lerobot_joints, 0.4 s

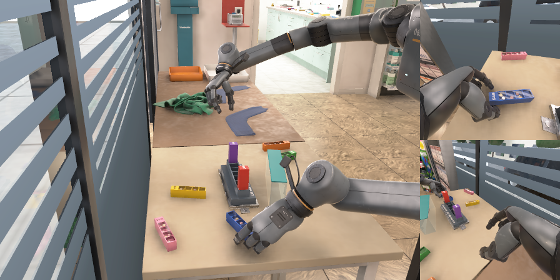R joints 52 70 -73 56 -31 62 125, 605 -338 152, -27 39 -88, 82 57 1, 28, tips 17 16 123, 26 76 125, 6 44 75, -13 40 67. L joints 23 57 -61 105 5 -51 129, 575 195 16, 27 -46 -85, -76 -65 11, 28, tips 16 -16 124, 26 -76 125, 6 -44 75, -13 -41 66. Torso joints 696. Base. Camera 693 850 552, -3 -91 -40, -100 3 1
{"right_j1.pos": 52.3, "right_j2.pos": 70.5, "right_j3.pos": -73.4, "right_j4.pos": 55.8, "right_j5.pos": -31.1, "right_j6.pos": 62.0, "right_j7.pos": 125.1, "right_grip.pos": 29, "right_thumb_x.pos": 16.8, "right_thumb_y.pos": 15.7, "right_thumb_z.pos": 123.4, "right_index_x.pos": 26.2, "right_index_y.pos": 76.3, "right_index_z.pos": 124.9, "right_middle_x.pos": 5.6, "right_middle_y.pos": 43.8, "right_middle_z.pos": 74.6, "right_ring_x.pos": -13.1, "right_ring_y.pos": 40.3, "right_ring_z.pos": 66.7, "left_j1.pos": 22.7, "left_j2.pos": 57.4, "left_j3.pos": -60.8, "left_j4.pos": 105.5, "left_j5.pos": 4.8, "left_j6.pos": -50.8, "left_j7.pos": 129.4, "left_grip.pos": 29, "left_thumb_x.pos": 16.4, "left_thumb_y.pos": -15.7, "left_thumb_z.pos": 123.5, "left_index_x.pos": 26.2, "left_index_y.pos": -76.5, "left_index_z.pos": 124.9, "left_middle_x.pos": 5.6, "left_middle_y.pos": -43.9, "left_middle_z.pos": 74.8, "left_ring_x.pos": -13.1, "left_ring_y.pos": -40.6, "left_ring_z.pos": 66.2, "t1.pos": 696.1, "forward.pos": 0.0, "left.pos": 0.0, "turn_left.pos": 0.0}

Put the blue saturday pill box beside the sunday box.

{"right_j1.pos": 52.3, "right_j2.pos": 70.4, "right_j3.pos": -73.4, "right_j4.pos": 55.8, "right_j5.pos": -31.0, "right_j6.pos": 62.0, "right_j7.pos": 125.1, "right_grip.pos": 29, "right_thumb_x.pos": 16.9, "right_thumb_y.pos": 15.5, "right_thumb_z.pos": 123.4, "right_index_x.pos": 25.9, "right_index_y.pos": 76.4, "right_index_z.pos": 124.9, "right_middle_x.pos": 5.6, "right_middle_y.pos": 43.8, "right_middle_z.pos": 74.7, "right_ring_x.pos": -13.2, "right_ring_y.pos": 40.4, "right_ring_z.pos": 66.2, "left_j1.pos": 22.7, "left_j2.pos": 57.3, "left_j3.pos": -60.8, "left_j4.pos": 105.4, "left_j5.pos": 4.7, "left_j6.pos": -50.7, "left_j7.pos": 129.4, "left_grip.pos": 20, "left_thumb_x.pos": 16.4, "left_thumb_y.pos": -21.7, "left_thumb_z.pos": 123.5, "left_index_x.pos": 25.2, "left_index_y.pos": -71.5, "left_index_z.pos": 124.9, "left_middle_x.pos": 5.6, "left_middle_y.pos": -44.1, "left_middle_z.pos": 74.2, "left_ring_x.pos": -13.4, "left_ring_y.pos": -41.0, "left_ring_z.pos": 65.5, "t1.pos": 696.1, "forward.pos": 0.0, "left.pos": 0.0, "turn_left.pos": 0.0}
